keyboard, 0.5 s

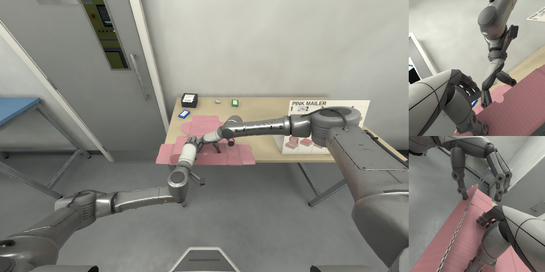R 24 621 495, -2 100 1, -99 -3 13, 104, tips 9 -10 133, 25 112 135, 6 114 135, -11 113 131. L -43 549 448, 12 71 69, -13 70 -70, 73, tips 11 -4 134, 25 -93 135, 6 -94 135, -11 -94 131. Base. Head 0 45. Camera 637, 0 71 71, 100 0 0

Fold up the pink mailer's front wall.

L> a1 f7 w14 x12 thumb 1 -2 -1
